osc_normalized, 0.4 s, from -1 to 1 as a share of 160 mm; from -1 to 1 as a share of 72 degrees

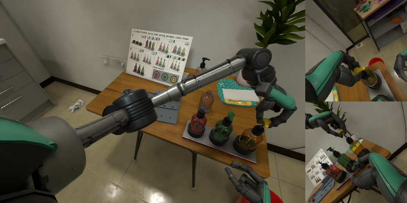R 376 -103 818, 53 84 -14, 84 -54 0, 15, tips 15 32 124, 23 62 125, 6 62 125, -10 40 66, -21 39 60. L 514 -150 934, -6 -5 -100, -10 99 -5, 7, tips 14 -34 124, 24 -58 126, 6 -54 124, -10 -41 60, -21 -41 53. Base. Head 27 39. Camera 128 39 1303, 61 35 -71, 45 -89 -5

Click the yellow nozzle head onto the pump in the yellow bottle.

[0.000, 0.000, 0.000, 0.000, 0.000, 0.000, 0.68, 0.000, 0.000, 0.000, 0.000, 0.000, 0.000, 0.000, 0.000, 0.000, 0.000, 0.000, 0.000, 0.000, 0.000, 0.000, -0.001, -0.002, -0.023, 0.000, 0.000, 0.000, 1.00, 0.000, 0.000, 0.000, 0.000, 0.000, 0.000, 0.000, 0.000, 0.000, 0.000, 0.000, 0.000, 0.000, 0.000, 0.000, 0.000, 0.000, 0.000, 0.000, 0.000]
